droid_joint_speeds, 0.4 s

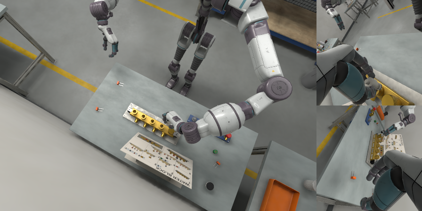R joints -2 64 13 123 86 -62 -68, 524 -398 205, 49 -9 -86, 18 98 -1, 48, tips 22 24 153, 30 92 155, 6 92 154. L joints 90 50 -93 83 126 -65 -99, 700 210 160, 21 -14 -97, 43 90 -4, 18, tips 22 -38 153, 34 -77 155, 9 -75 154. Torso joints 561. Camera 925 260 1219, -26 -15 -95, -56 83 2

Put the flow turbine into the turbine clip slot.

[0.00, 0.00, -0.01, 0.00, 0.00, 0.00, 0.01, 0.60, 0.000, 0.000, 0.000, 0.000, 0.000, 0.000, 0.000, 0.000, 0.000, -0.03, -0.16, -0.01, -0.14, -0.03, 0.10, 0.07, 0.97, -0.001, 0.007, 0.005, 0.000, -0.004, 0.004, 0.000, -0.004, 0.002, 0.000]
